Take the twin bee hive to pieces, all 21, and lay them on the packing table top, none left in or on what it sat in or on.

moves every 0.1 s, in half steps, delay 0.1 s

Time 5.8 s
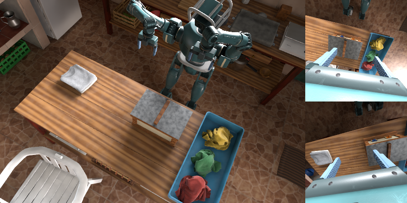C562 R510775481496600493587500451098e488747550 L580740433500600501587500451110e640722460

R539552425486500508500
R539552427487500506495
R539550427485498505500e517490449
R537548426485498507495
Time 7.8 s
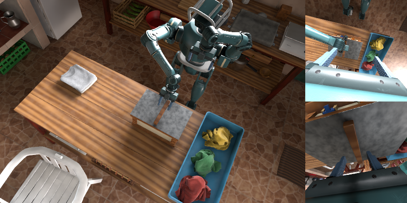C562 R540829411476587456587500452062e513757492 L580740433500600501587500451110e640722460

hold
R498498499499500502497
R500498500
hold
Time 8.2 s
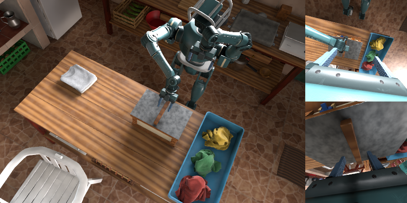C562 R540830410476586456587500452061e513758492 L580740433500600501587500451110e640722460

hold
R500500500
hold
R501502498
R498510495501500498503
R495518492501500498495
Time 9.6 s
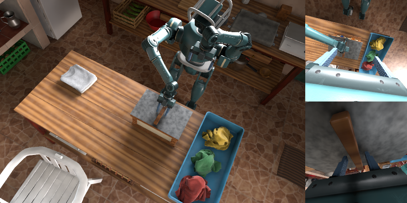C562 R537839405476587456587500451052e514764488 L580740433500600501587500451110e640722460

hold
hold
R500500500500500500495
hold
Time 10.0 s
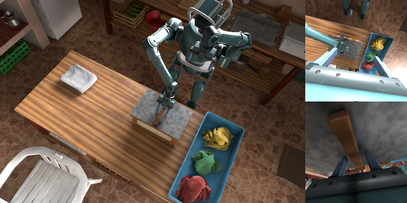C562 R537840405476587456587500451055e514764488 L580740433500600501587500451110e640722460

hold
hold
R500500500500500500460
R500500500500500500460
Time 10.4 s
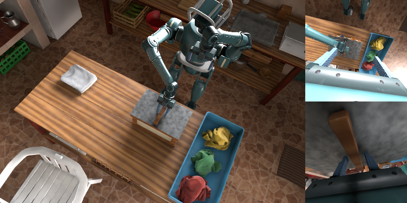C562 R537840405476587456587500451050e514764488 L580740433500600501587500451110e640722460

R500500500500500500460
hold
hold
hold
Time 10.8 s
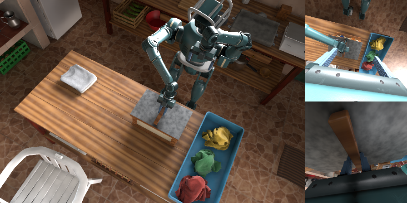C562 R537840405476587456587500451024e514764488 L580740433500600501587500451110e640722460

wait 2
R498496499
R498490499
R499486497
R501482498
R502484501
R500486500
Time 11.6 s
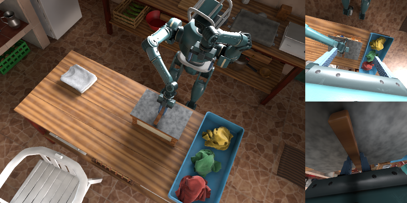C562 R537838404476587457587500451024e514763488 L580740432500600501587500451110e640722460

R500488500
hold
hold
hold
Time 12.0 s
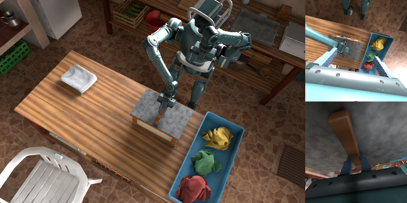C562 R537837404476587456587500451024e514763489 L580740432500600501587500451110e640722460

R499482502
R501466503
R501450503
R498444506
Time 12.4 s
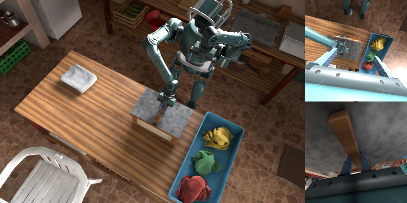C562 R537833404476587456587500451024e514761489 L580741432500600501587500451110e640722460

R477446515
R458456527
R433472536
R420486542
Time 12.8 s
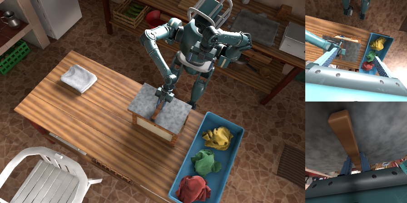C562 R531823408476587456588500452024e510757494 L580741432500600501587500451110e640722460

R414494546e446492558
R416494547
R416492547
R414492546
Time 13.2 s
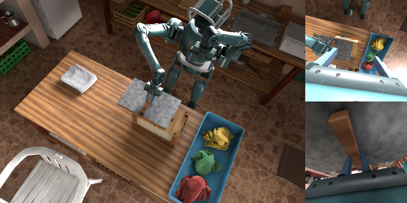C562 R513822418476587456588500452024e498755507 L580741432500600501587500451110e640722460

R414494546
R418496546e462506560
R419494544499502502500
R416494547
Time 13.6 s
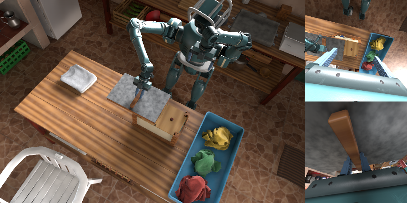C562 R495822427476587456588500452024e489757520 L580741432500600501587500451110e640722460

R415494549
R417494550
R415492549e472534562
R413490548
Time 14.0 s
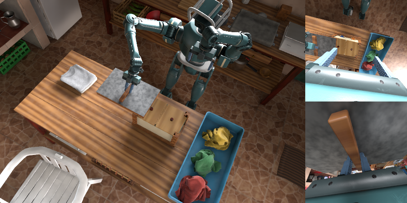C562 R475821439475586456587500452024e481763536 L580741432500600501587500451110e640722460

R412490550
R417492550
R425492544
R436494538
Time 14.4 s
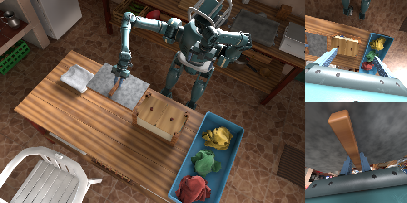C562 R460820448476586456587500452024e478768545 L580740433500600501587500451110e640722460

R450494530
R461496524e499504519
R480496514
R493496506
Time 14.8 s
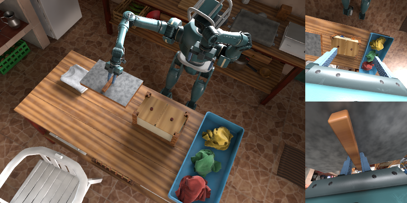C562 R449820454475586456587500451024e477771551 L580741432500600501587500451110e640722460

hold
R502496501
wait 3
R504494501
hold
R502494501
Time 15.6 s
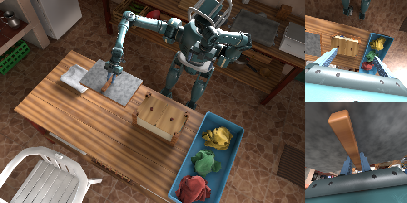C562 R449820454475586456587500451024e477771551 L580741432500600501587500451110e640722460

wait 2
B500499500
B501497500
B502495500
B503492500
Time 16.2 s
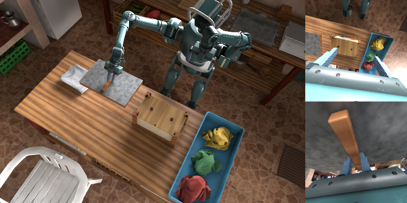C562 R449820454475586456587500451024e477770551 L580740433500600501587500451110e640722460

B504489500
B505486500
B507483500
B508481500
